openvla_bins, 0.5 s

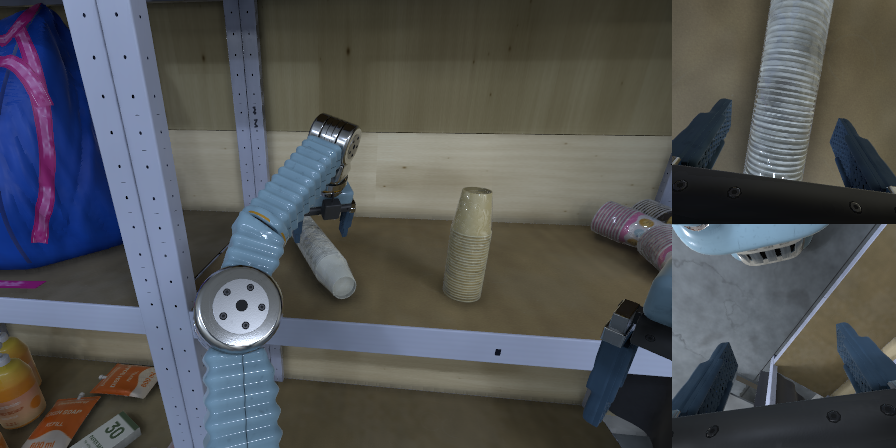R 236 153 223, 0 93 36, -62 -28 73, 94. L -33 16 724, -14 71 69, 94 -11 31, 94. Camera 368, 0 -93 -36

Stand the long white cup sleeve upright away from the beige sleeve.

128 128 128 128 128 128 255 124 147 150 128 126 127 254
